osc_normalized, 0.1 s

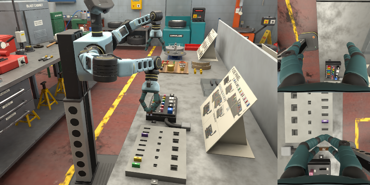R 363 -324 980, -5 -43 -90, -99 11 0, 0, tips 19 -3 130, 19 6 132, -19 20 131, -19 -19 131. L 381 309 1129, 0 0 -100, 99 -11 0, 112, tips 19 66 131, 19 -66 131, -19 -66 131, -19 66 131. Base. Camera 396 -1248 1473, -8 91 -40, 100 8 -1

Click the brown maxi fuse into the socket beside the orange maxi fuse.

[0.020, 0.137, -0.001, 0.000, 0.000, 0.000, 1.00, 0.000, 0.000, 0.000, 0.000, 0.000, 0.000, 0.000, 0.000, 0.000, 0.000, 0.000, 0.000, -0.001, 0.002, 0.000, 0.000, 0.000, 0.000, -1.00, 0.000, 0.000, 0.000, 0.000, 0.000, 0.000, 0.000, 0.000, 0.000, 0.000, 0.000, 0.000, 0.000, 0.000, 0.000]
